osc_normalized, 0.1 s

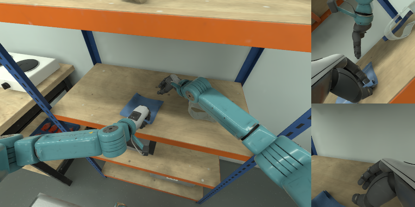R 609 115 1013, 5 69 -72, 100 0 7, 22, tips 16 28 124, 21 66 125, 4 65 125. L 453 141 968, 43 -5 -90, -90 10 -43, 5, tips 15 -36 124, 21 -55 125, 4 -56 126. Camera 121 19 1444, 67 16 -73, 24 -97 0

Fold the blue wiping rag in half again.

[0.000, 0.000, 0.000, 0.000, 0.000, 0.000, 0.53, 0.000, 0.000, 0.000, 0.000, 0.000, 0.000, 0.000, 0.000, 0.000, -0.001, -0.003, 0.003, 0.000, 0.000, 0.000, 0.89, 0.000, 0.000, 0.000, 0.000, 0.000, 0.000, 0.000, 0.000, 0.000]
